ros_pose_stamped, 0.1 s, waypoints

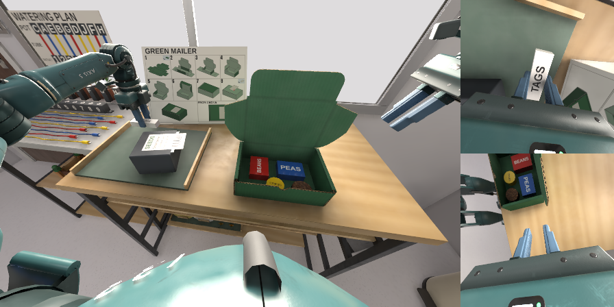R 455 -304 193, 0 42 -91, 100 -1 0, 24. L 566 399 65, 0 0 -100, 100 1 0, 28. Base. Head 8 43. Camera 111 12 370, 72 10 -68, 14 -99 0
right_pose: {position: {x: 0.4551, y: -0.3042, z: 0.1931}, orientation: {x: -0.695, y: -0.686, z: -0.153, w: 0.153}}
right_gripper: {position: 0.0244}
left_pose: {position: {x: 0.5659, y: 0.3993, z: 0.0651}, orientation: {x: -0.705, y: -0.709, z: -0.002, w: 0.000}}
left_gripper: {position: 0.0283}
base: {forward: 0.0000, left: 0.0000, turn_left: 0.000}
head: {pan: 0.141, tilt: 0.750}

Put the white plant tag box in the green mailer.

right_pose: {position: {x: 0.4551, y: -0.3038, z: 0.1927}, orientation: {x: -0.697, y: -0.686, z: -0.151, w: 0.148}}
left_pose: {position: {x: 0.5578, y: 0.3851, z: 0.1081}, orientation: {x: -0.706, y: -0.708, z: 0.001, w: 0.001}}
left_gripper: {position: 0.0156}
base: {forward: 0.0000, left: -0.0002, turn_left: 0.000}
head: {pan: 0.122, tilt: 0.736}
